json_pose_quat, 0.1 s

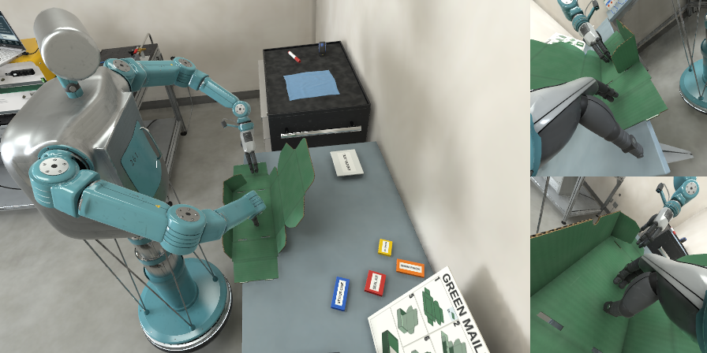R 441 -18 18, 7 2 -100, -6 100 1, 40, tips 15 19 124, 21 74 126, 5 74 125. L 420 275 30, 0 -1 -100, -24 97 0, 96, tips 15 12 123, 21 -106 124, 4 -107 125. Base. Camera 542 -791 988, -5 71 -70, 100 -3 -9
{"right": {"position": [0.441, -0.018, 0.018], "rotation": [0.035, -0.028, 0.999, 0.008], "gripper": 0.040, "thumb": [0.015, 0.019, 0.124], "index": [0.021, 0.074, 0.126], "middle": [0.005, 0.074, 0.125]}, "left": {"position": [0.420, 0.275, 0.030], "rotation": [0.000, 0.121, -0.993, 0.002], "gripper": 0.096, "thumb": [0.015, 0.012, 0.123], "index": [0.021, -0.106, 0.124], "middle": [0.004, -0.107, 0.125]}, "base": [0.000, 0.000, 0.000]}

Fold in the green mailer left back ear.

{"right": {"position": [0.437, -0.022, 0.004], "rotation": [0.034, -0.029, 0.999, 0.002], "gripper": 0.037, "thumb": [0.019, 0.022, 0.124], "index": [0.022, 0.072, 0.125], "middle": [0.004, 0.075, 0.125]}, "left": {"position": [0.477, 0.279, 0.030], "rotation": [0.003, 0.195, -0.981, -0.001], "thumb": [0.015, 0.013, 0.123], "middle": [0.004, -0.106, 0.126]}}
